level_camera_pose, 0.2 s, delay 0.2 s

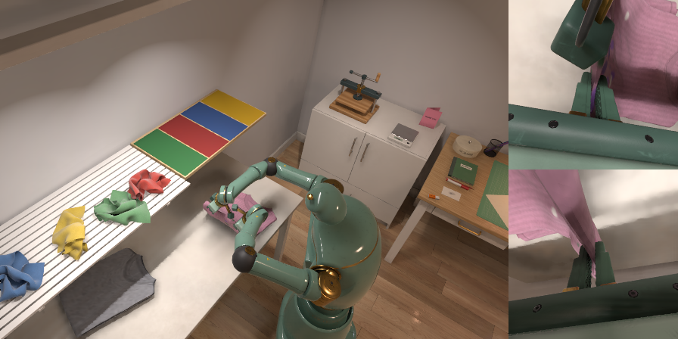R -95 1383 1109, -34 88 32, -62 5 -78, 7. L 28 1380 1013, -38 85 35, 62 -4 78, 8. Base. Camera 2302, 5 70 71, 100 -8 0
R476846527466588532438505422007 L507845503462585535562496578008 B500500500

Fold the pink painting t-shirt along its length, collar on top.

R480833532462587531440502420004 L511832509458585533561499579007
